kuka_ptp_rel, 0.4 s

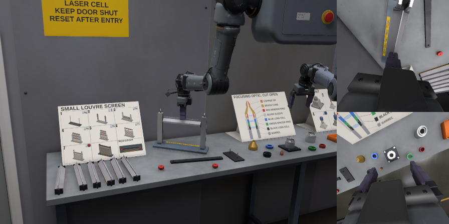R joints -18 -6 19 120 -22 -84 6, 365 -322 267, 28 -6 -96, -6 -100 4, 94. L joints 10 1 7 78 0 -88 -125, 487 301 184, -1 0 -100, -88 47 1, 1. Torso joints 741. Base. Camera -1049 705 643, 94 -20 -26, -20 -98 2

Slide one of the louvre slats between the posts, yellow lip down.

L: PTP_REL {A1 3.99, A2 -0.36, A3 0.37, A4 -17.95, A5 3.13, A6 14.06, A7 -3.25}
L: GRIP(0.0)
